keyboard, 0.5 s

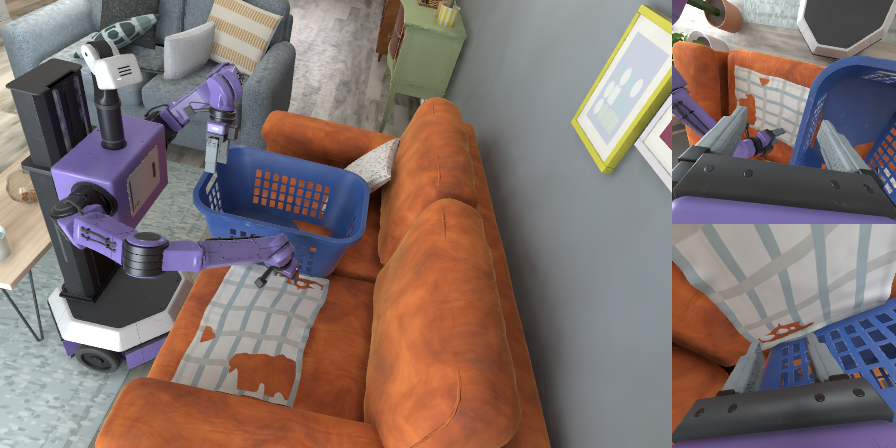R 33 1047 920, 18 91 37, -90 0 43, 57. L -205 736 1031, -4 95 -31, 12 31 94, 94. Camera 1202, 12 65 75, 98 -18 0

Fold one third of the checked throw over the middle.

R> a68 f24 w32 i4 q8 l2 x6
